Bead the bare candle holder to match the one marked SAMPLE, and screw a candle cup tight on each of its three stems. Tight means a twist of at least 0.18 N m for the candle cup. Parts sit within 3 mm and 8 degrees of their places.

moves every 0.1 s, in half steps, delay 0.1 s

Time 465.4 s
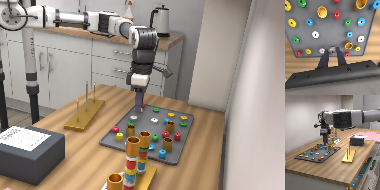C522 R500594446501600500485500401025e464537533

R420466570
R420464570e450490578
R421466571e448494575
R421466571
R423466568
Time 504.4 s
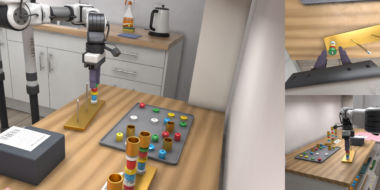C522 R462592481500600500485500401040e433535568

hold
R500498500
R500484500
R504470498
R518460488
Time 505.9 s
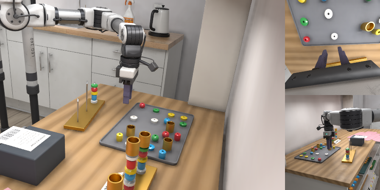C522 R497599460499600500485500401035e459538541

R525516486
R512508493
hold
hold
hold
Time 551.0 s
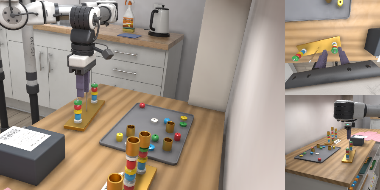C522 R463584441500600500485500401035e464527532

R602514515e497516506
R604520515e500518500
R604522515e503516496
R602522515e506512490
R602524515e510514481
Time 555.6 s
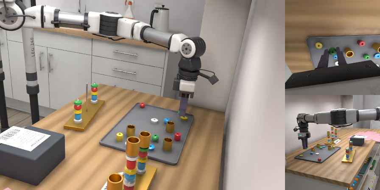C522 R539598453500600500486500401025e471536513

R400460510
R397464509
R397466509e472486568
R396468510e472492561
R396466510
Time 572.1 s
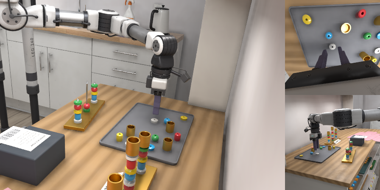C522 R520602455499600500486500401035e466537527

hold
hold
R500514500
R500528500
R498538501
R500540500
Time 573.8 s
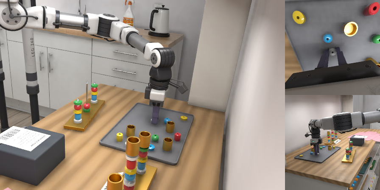C522 R520612455500600500486500401025e466542527

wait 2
R500484500
R498466501
R488442502
R470428503e493472520
R443430504e485474536
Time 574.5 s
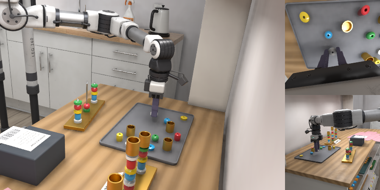C522 R517601455500600500486500401025e465536529

R420440508
R406448508
R404452508
R402456509499500503500
R402456509
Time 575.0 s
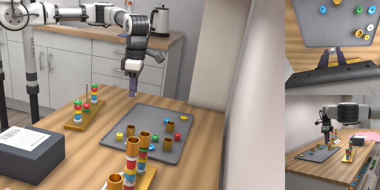C522 R493586457501600500486500401025e459529541

R401454507
R401454507
R406458508
R413462507
R426466507
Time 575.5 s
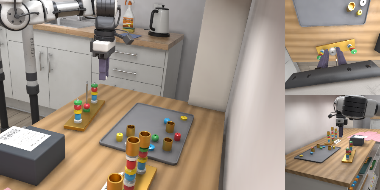C522 R468574460501600500486500401025e452522549

R441472505
R460482502
R476490502
R488494500
hold
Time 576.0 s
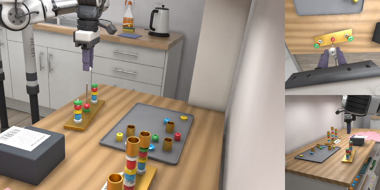C522 R458570461500600500486500401025e450519550

hold
hold
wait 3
R500514500
R500530500
R500540500
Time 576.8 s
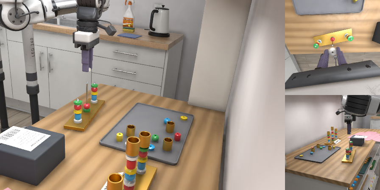C522 R458573460500600500486500401025e451521550

R501542502
R500534500
R500528500
R500532500
R500540500
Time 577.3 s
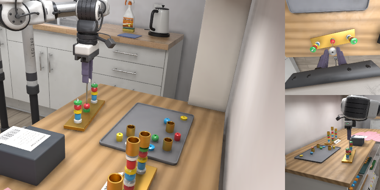C522 R458583460500600500486500401025e451526551

R500554500
R500566500
R498564501
R500552500499502498500
R500536500
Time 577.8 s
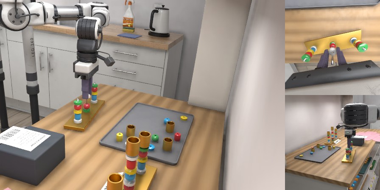C522 R458598460500600500485500401025e452533551

R500524500
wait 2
R500500500
hold
R500500500500500500515
R500500500500500500510
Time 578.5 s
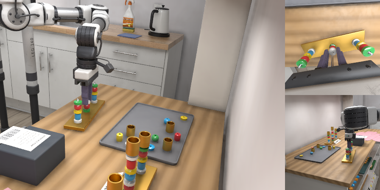C522 R458601460500600500485500401025e452534551

hold
hold
hold
hold
R500496500
R500484500
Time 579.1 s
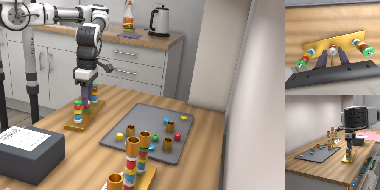C522 R458601460500600500485500401035e452534551

R500466500e498490501
R500438500
R500416500
R504410500
R512420498501500502503
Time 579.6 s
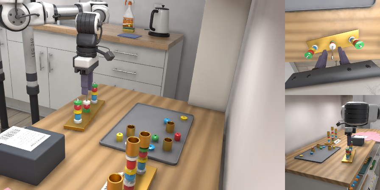C522 R458586460501600500485500401035e451526551

R539448497
R570478494
R592506493500498500500
R602524490500500500495
R604536490
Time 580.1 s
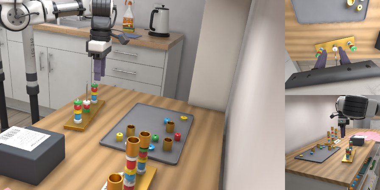C522 R474578459499600500485500401038e455525546

R603542491
R601544492499498498505
R601544492
R603544491
R602544490
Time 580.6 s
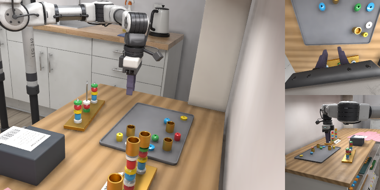C522 R502589456499600500486500401033e462531536

R600542490
R595542491
R583536493
R566530495
R545520495
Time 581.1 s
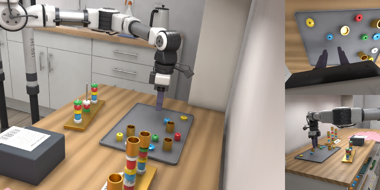C522 R526600454499600500486500401033e468536522

R529512495
R515506498
hold
hold
hold
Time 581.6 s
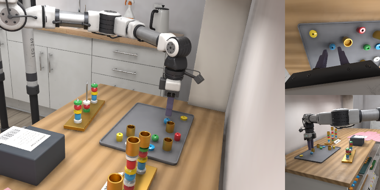C522 R531602454500600500486500401033e469537519

hold
R500514500
R501528502
R501536502
R500538500
R499530498
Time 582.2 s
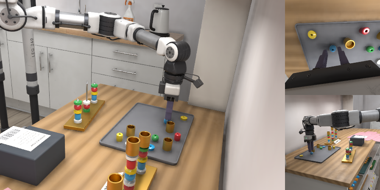C522 R532608454500600500486500401033e469541519

R500518500
R500510500
hold
R500500500
R500498500502500499486
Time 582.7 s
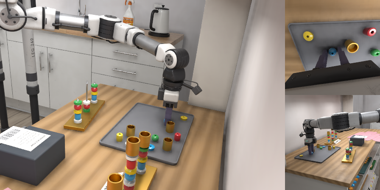C522 R531612454500600500486500401033e469542519

hold
hold
hold
hold
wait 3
R498486501
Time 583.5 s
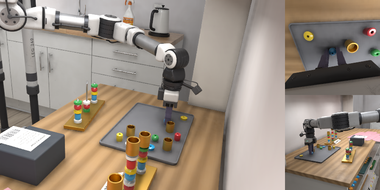C522 R531611454500600500486500401023e469542519

R498468501
R489446501
R474430503
R446432505e487472542
R420444508
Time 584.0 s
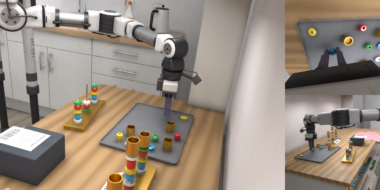C522 R527599454501600500486501401023e467535524

R406456508
R402460509
R399462508499500503500
R399462508
R400462510
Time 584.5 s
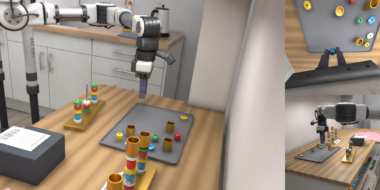C522 R502587456501600500486500401023e460528539

R399462508
R401460507
R401462507
R405464507
R413466507
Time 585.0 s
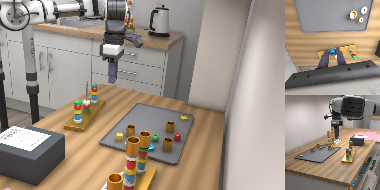C522 R475576459501600500486500401023e453522548

R426472507
R441478505
R461484503
R476492502
R488496500
